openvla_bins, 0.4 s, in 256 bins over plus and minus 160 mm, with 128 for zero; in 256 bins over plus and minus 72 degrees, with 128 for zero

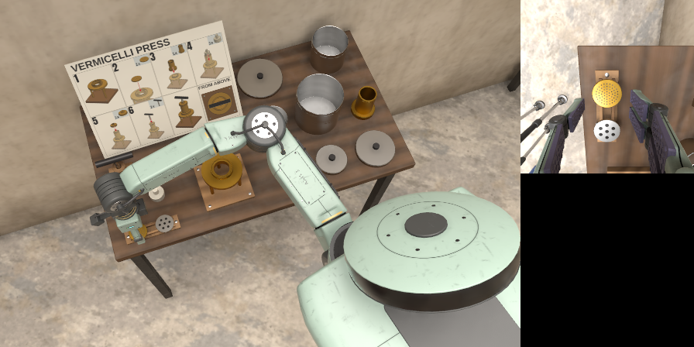R -323 139 1419, 0 39 92, -32 -87 37, 64. Base. Camera 1419, 0 -40 -92

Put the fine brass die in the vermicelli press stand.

123 132 133 128 128 128 137 128 128 128
